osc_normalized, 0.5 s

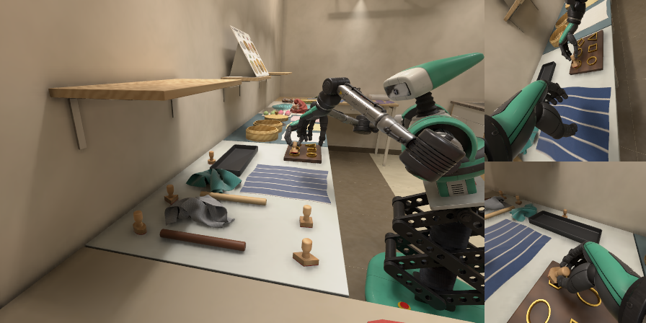R 628 24 74, -15 49 -86, 93 37 5, 18, tips 15 30 124, 21 63 126, 4 63 126, -12 64 122, -28 65 109. L 488 257 161, 0 0 -100, -74 67 0, 57, tips 15 -10 124, 21 -83 125, 4 -83 125, -13 -83 122, -28 -85 110. Base. Camera 279 1215 406, 44 -83 -33, -88 -47 0

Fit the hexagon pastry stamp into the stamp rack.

[0.000, 0.000, 0.000, 0.000, 0.000, 0.000, 1.00, 0.008, 0.079, -0.026, 0.001, -0.038, -0.015, 0.000, -0.017, -0.012, 0.000, -0.030, 0.000, 0.000, -0.028, 0.000, 0.000, 0.000, 0.000, 0.000, 0.000, 0.000, -0.20, 0.000, 0.000, 0.000, 0.000, 0.000, 0.000, 0.000, 0.000, 0.000, 0.000, 0.000, 0.000, 0.000, 0.000, 0.000, 0.000, 0.000, 0.000]
